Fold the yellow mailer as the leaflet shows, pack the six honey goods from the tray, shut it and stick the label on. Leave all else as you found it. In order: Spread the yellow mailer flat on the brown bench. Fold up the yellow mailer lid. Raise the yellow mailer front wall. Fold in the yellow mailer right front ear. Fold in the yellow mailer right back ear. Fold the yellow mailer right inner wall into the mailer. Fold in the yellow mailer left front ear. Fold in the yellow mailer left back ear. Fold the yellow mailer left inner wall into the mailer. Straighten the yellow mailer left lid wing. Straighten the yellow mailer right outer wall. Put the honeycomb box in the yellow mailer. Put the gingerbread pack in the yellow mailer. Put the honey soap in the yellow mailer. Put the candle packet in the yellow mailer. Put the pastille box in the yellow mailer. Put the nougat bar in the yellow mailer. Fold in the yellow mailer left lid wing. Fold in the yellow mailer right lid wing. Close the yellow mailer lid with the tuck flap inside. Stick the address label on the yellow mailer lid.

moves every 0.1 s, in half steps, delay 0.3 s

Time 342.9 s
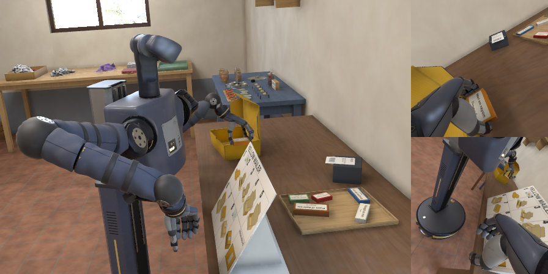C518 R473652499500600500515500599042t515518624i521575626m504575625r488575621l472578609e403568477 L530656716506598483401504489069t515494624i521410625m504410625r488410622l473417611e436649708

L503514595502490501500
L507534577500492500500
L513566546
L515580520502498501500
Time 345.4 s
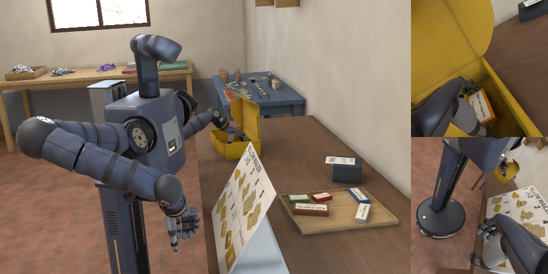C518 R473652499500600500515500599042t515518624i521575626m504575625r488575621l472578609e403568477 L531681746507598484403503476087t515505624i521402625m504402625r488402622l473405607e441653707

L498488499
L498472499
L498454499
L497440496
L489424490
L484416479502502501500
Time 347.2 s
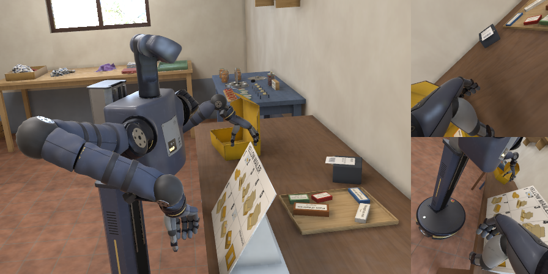C518 R473652499500600500515500599042t515518624i521575626m504575625r488575621l472578609e403568477 L538658701500600501401500512087t515505624i521402625m504402625r488402622l473405607e445646715

L555500427500536500500
L555502427501536498500e582466533
L553502428498534499500e582460529
L551502427498534499500
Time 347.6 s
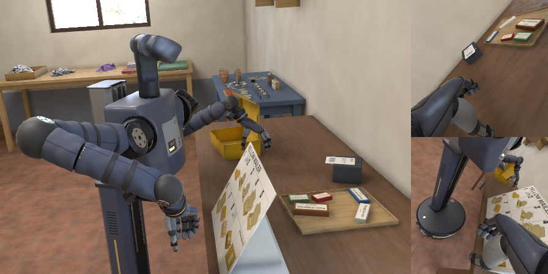C518 R473652499500600500515500599042t515518624i521575626m504575625r488575621l472578609e403568477 L548658686500600500406500535087t515505624i521402625m504402625r488402622l473405607e461642723

L546500424498536499500
L542502423499536497500
L538502423499534497500
L533502423498534499500
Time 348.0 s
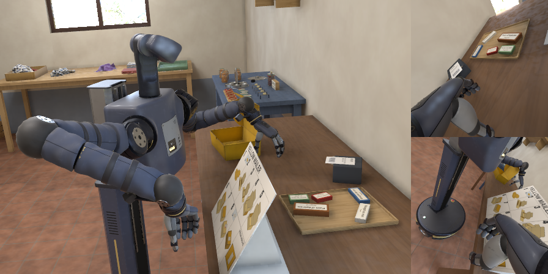C518 R473652499500600499515501599042t515518624i521575626m504575625r488575621l472578609e403568477 L559659670500600501419499558087t515505624i521402625m504402625r488402622l473405607e480632728

L526502437498528499500e576420499
L520502454496520498500e550478489
L518502458496518498500
L518502453498520499500
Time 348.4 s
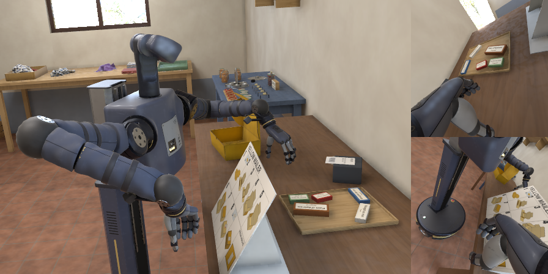C518 R473652499500600499515501599042t515518624i521575626m504575625r488575621l472578609e403568477 L566659654500600501436499577087t515505624i521402625m504402625r488402622l473405607e499614730

L523502438498526499500
L527506422498532499500
L526506415500536500500
L524508414500536500500
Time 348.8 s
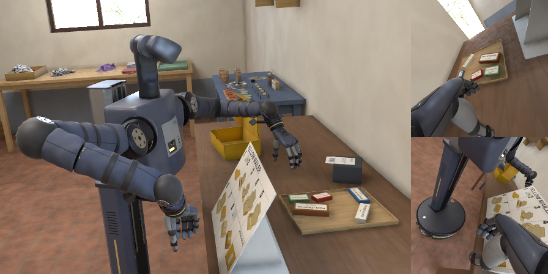C518 R473652500500600499515501599042t515518624i521575626m504575625r488575621l472578609e403568477 L570660644500600500449500586087t515505624i521402625m504402625r488402622l473405607e509626722

L521508415501536498500
L520510414501536498500
L518510413498534499500
L516510412498534499500
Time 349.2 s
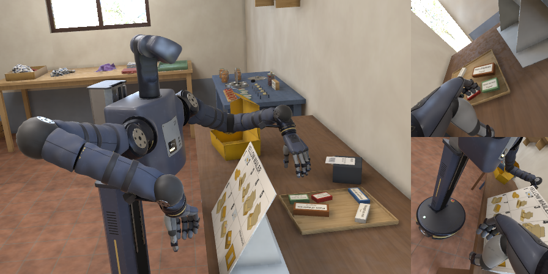C518 R473652499500600499515501599042t515518624i521575626m504575625r488575621l472578609e403568477 L576662623500600501476499597087t515505624i521402625m504402625r488402622l473405607e524638703

L513512409500532500500
L510516405500530500500
L508522406498528499500
L506530414498526499500
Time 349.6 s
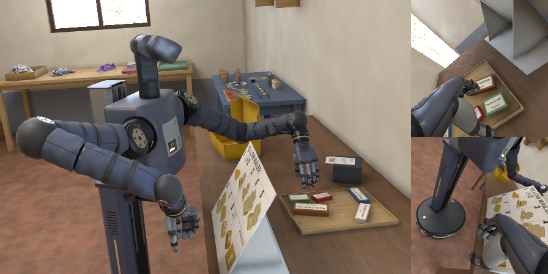C518 R473652499500600499515501599042t515518624i521575626m504575625r488575621l472578609e403568477 L580664607500600500499500600087t515505624i521402625m504402625r488402622l473405607e535641684

L503542444501520498500
L501548476501512498500
L500544496
L500536500
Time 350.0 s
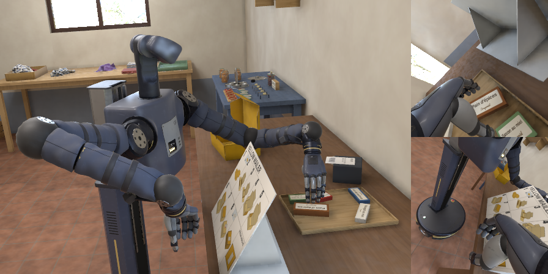C518 R473652499500600500515500599042t515518624i521575626m504575625r488575621l472578609e403568477 L581670587500600500520500598087t515505624i521402625m504402625r488402622l473405607e540642667

L500526500498500499500
L500514500
L500506500
hold
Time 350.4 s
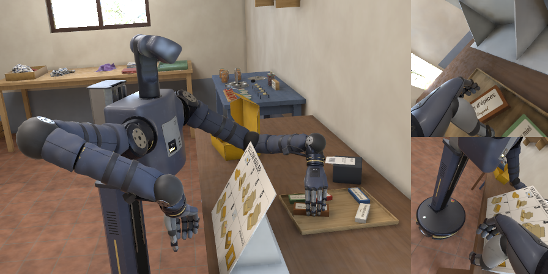C518 R473652499500600500515500599042t515518624i521575626m504575625r488575621l472578609e403568477 L581679586500600500523500597087t515505624i521402625m504402625r488402622l473405607e539645666

L499500502
hold
Lt500494500i500506500m500505500r500505500l500506502
hold
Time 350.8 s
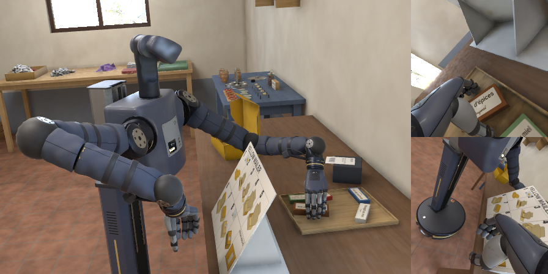C518 R473652499500600500515500599042t515518624i521575626m504575625r488575621l472578609e403568477 L581680586501600500523500597087t515505624i521402625m504402625r488402622l473405607e538645666

Lt500495500i500506500m500505500r500505500l500506501
Lt500495500i500506500m500505500r500505500l499502500
Lt500495500i500506500m500505500r500505500l499499499
Lt500495500i500506500m500505500r500505500l499498499
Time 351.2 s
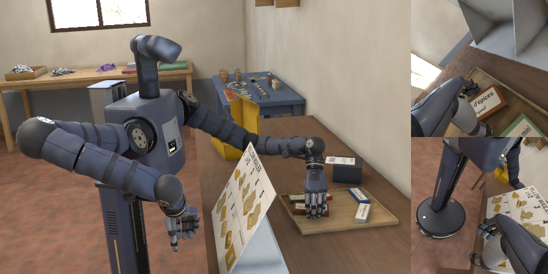C518 R473652499500600500515500599042t515518624i521575626m504575625r488575621l472578609e403568477 L581680586501600500523500597077t515499624i521407625m504406625r488406622l473414610e538645666

Lt500495500i500506500m500505500r500505500l499497498
Lt500495500i500506500m500505500r500505500l499497498
Lt500495500i500505500m500505500r500505500l499493498
Lt500495500i500505500m500505500r500505500l499492498
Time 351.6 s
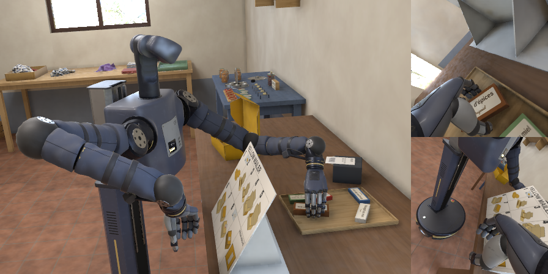C518 R473652499500600500515500599042t515518624i521575626m504575625r488575621l472578609e403568477 L581680586501600500523500597066t515494624i521414625m504412625r488412621l473418611e538645666

Lt500495500i500505500m500505500r500505500
Lt500501500i500500501m500505500r500505500
Lt500501500m500505500r500505500
Lt500495500i500502500m500501500r500505500
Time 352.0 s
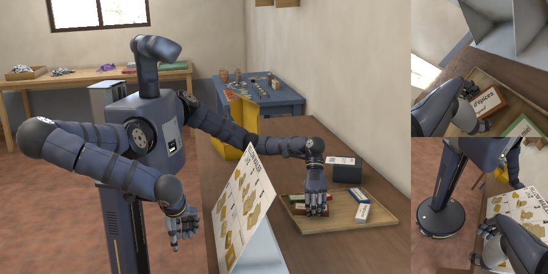C518 R473652499500600500515500599042t515518624i521575626m504575625r488575621l472578609e403568477 L581680586501600500523500597055t515489624i521420625m504418625r488418622l473413610e538645666

Lt500485499i500507499m500501500
Lt501477497i500510498m500502499r500501500
Lt501477497i500510499m500504499r500502500
L500498500i500512498m500506498
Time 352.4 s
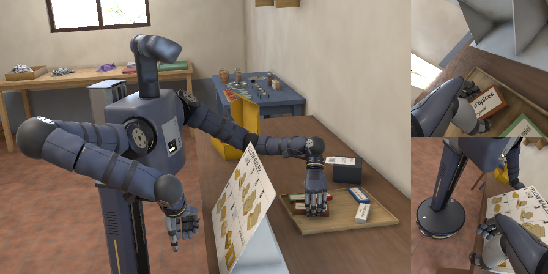C518 R473652499500600500515500599042t515518624i521575626m504575625r488575621l472578609e403568477 L581680586501600500523500597054t515490624i521421626m504421626r488422622l472410609e538645666

L500486500r500503499
L500472500t500479497
L500460500500496500500
L498456504500490500500
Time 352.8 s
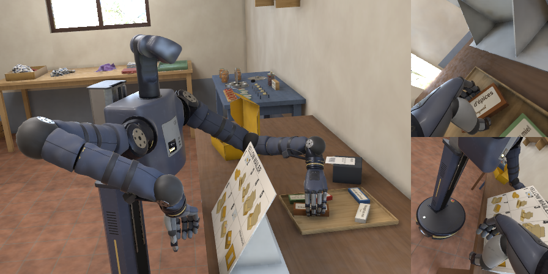C518 R473652499500600500515500599042t515518624i521575626m504575625r488575621l472578609e403568477 L581680586501600500523500597051t516487625i521421626m504421625r488421622l472410609e538645666

L501464512500480500500
L501478521500470500500
L500486531500466500500
L500488540500464500500
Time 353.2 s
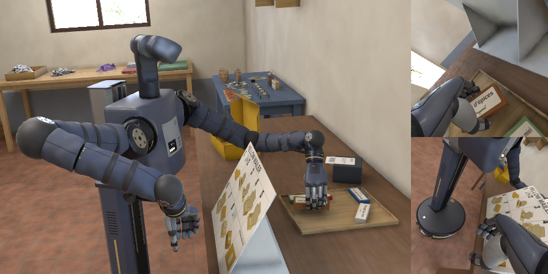C518 R473652499500600500515500599042t515518624i521575626m504575625r488575621l472578609e403568477 L581672587501600500518500598051t516487625i521421625m504421625r488421621l472410609e539643668

L502490546499464502500
L502490546499466502500
L503490544500466500500t499479496
L500490540499466502500
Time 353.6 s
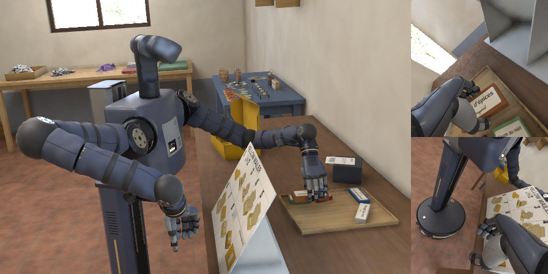C518 R473652499500600500515500599042t515518624i521575626m504575625r488575621l472578609e403568477 L582669594501600500492500600051t516487625i521421625m504421625r488421621l472410609e535644678

L500490540499466502500
L500490540499466502500
L500492542497466501500
L500492542496466503500
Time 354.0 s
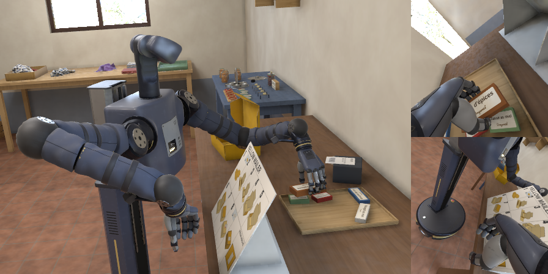C518 R473652499500600500515500599042t515518624i521575626m504575625r488575621l472578609e403568477 L582667603499600499467500594051t515487624i521422625m504421625r488421621l472410609e531644687

L497494543498466504500
L497492543499466502500
L496492545499466502500
L498492546498466504500
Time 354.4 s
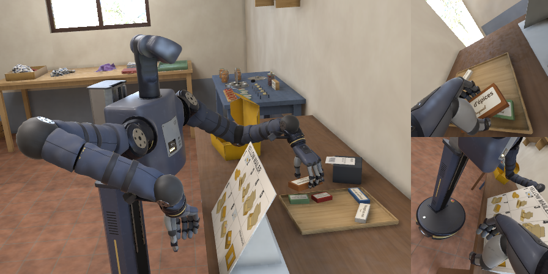C518 R473652499500600500515500599042t515518624i521575626m504575625r488575621l472578609e403568477 L582665612498600497444502583051t515487624i521422625m504421625r487421621l472410609e526644696

L497494547498466504500
L495494551499466502500
L493492555499464502500
L493492556498464504500
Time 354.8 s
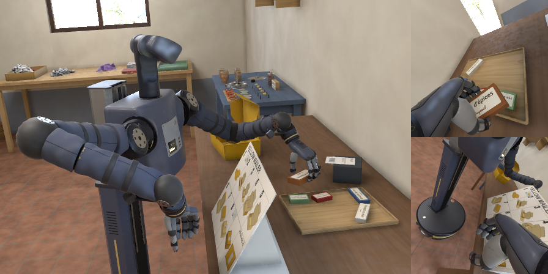C518 R473652499500600500515500599042t515518624i521575626m504575625r488575621l472578609e403568477 L581663622497600495424501566051t515487624i521422625m504421625r488421621l472410609e521642703

L492494558498466504500
L490494562499468502500
L486492575497472501500
L480490586495476502500
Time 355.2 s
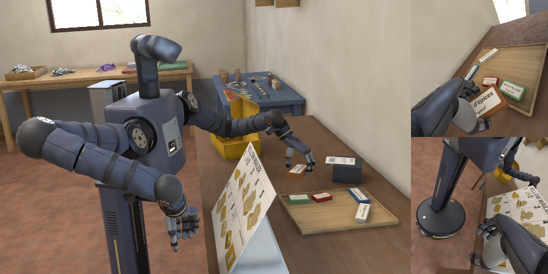C518 R473652499500600500515500599042t515518624i521575626m504575625r488575621l472578609e403568477 L580662635497600492408500540051t515487624i521422625m504421625r487421621l472410609e514639711

L476490586495482502500e431438564
L473490578495486502500e427476540
L471492579495486502500e418520518
L464494587496486503500e409546505
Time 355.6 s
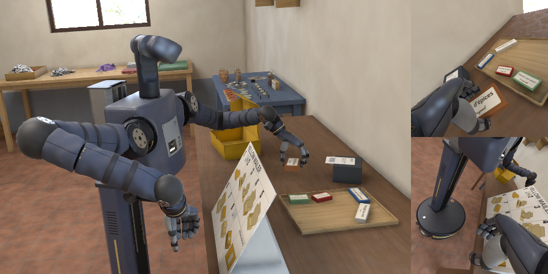C518 R473652499500600500515500599042t515518624i521575626m504575625r488575621l472578609e403568477 L576660652498599489403501523051t515487624i521422625m504421625r487421621l472410609e502628724

L460494592497484501500e407550495
L454494591497484501500e410548489
L446496585499484502500
L437498576499486502500
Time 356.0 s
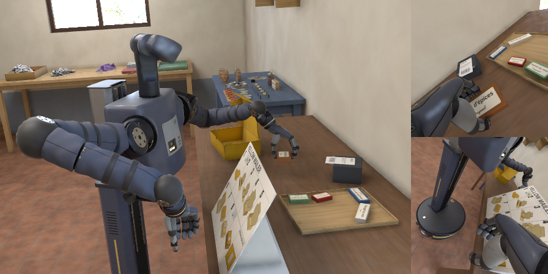C518 R473652499500600500515500599042t515518624i521575626m504575625r488575621l472578609e403568477 L570658668499599485401501514051t515487624i521422625m504421625r487421621l472410609e483636726

L429498568501488503500
L420498559504490502500
L417498556504492502500
L417498556504492502500
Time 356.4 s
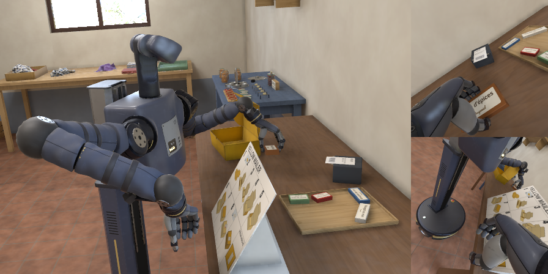C518 R473652499500600500515500599042t515518624i521575626m504575625r488575621l472578609e403568477 L558657685501599483400501502051t515487624i521422625m504421625r487421621l472410609e463644722

L425498564504490502500
L434498572505490503500
L449500582507490503500
L463502589510488503500
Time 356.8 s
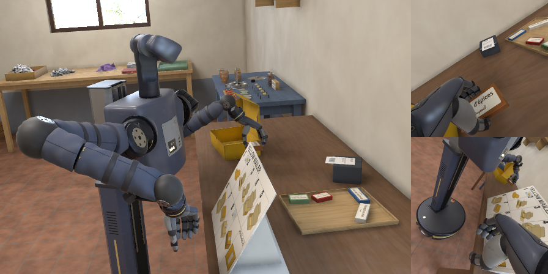C518 R473652499500600500515500599042t515518624i521575626m504575625r488575621l472578609e403568477 L541656698502599486400501495051t515487624i521422625m504421625r487421621l472410609e444647714

L472502593510488503500
L477500593508490502500
L479498594506492501500
L481500595504494502500
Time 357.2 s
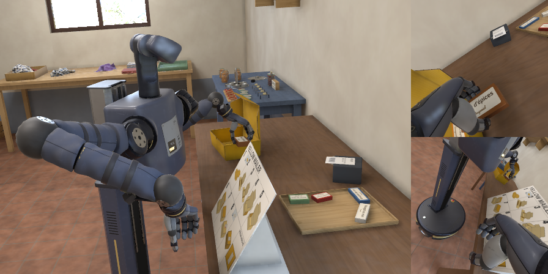C518 R473652499500600500515500599042t515518624i521575626m504575625r488575621l472578609e403568477 L531656716502600492401501486050t515487624i521422625m504421625r487421621l472410609e436646711

L481500598504496502500e514500509
L483502599504496500500e524506510
L487504596504496500500e522498515
L490504595504496502500
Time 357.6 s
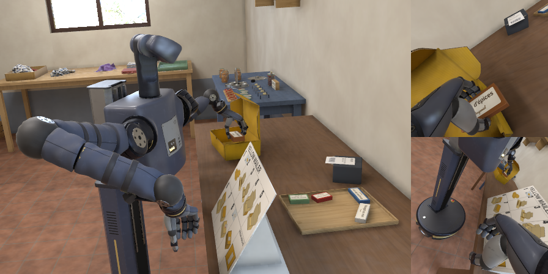C518 R473652499500600500515500599042t515518624i521575626m504575625r488575621l472578609e403568477 L526656737501600495402500481050t515487624i521422625m504421625r487421621l472410609e437645712

L491504596505496503500
L497510594506494501500
L504534573
L513568542
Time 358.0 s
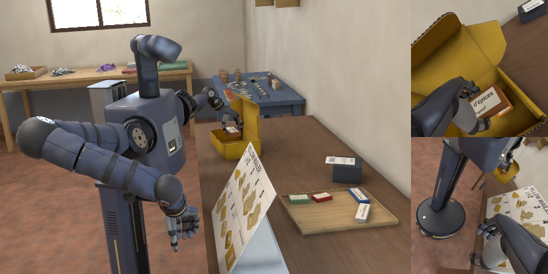C518 R473652499500600500515500599042t515518624i521575626m504575625r488575621l472578609e403568477 L523657758500600497402500478050t515487624i521422625m504421625r487421621l472410609e442642717

L514580518
L508572506
L502556501
L501542498
